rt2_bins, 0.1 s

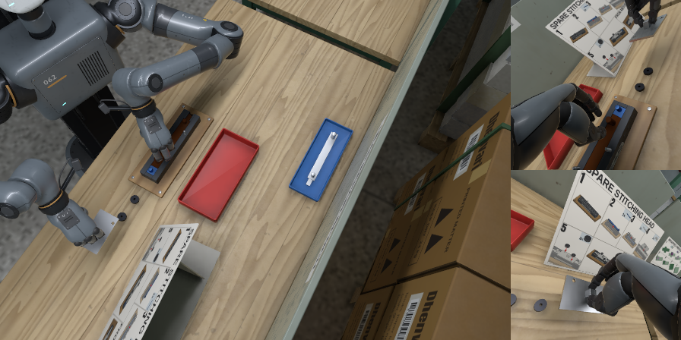R 506 -234 127, 0 0 -100, 100 -8 0, 2, tips 16 32 123, 24 55 124, 6 45 63, -14 43 56. L 422 31 94, 0 0 -100, -98 21 0, 19, tips 17 -29 124, 25 -65 125, 6 -65 124, -13 -40 67. Base. Camera 932 -127 1140, -25 28 -93, 69 72 3

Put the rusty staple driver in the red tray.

0 128 128 128 128 128 128 255 128 128 128 128 128 128 128 128 128 128 128 128 129 124 124 128 128 128 203 128 128 128 128 128 128 128 128 128 128 128 128 128 128 128
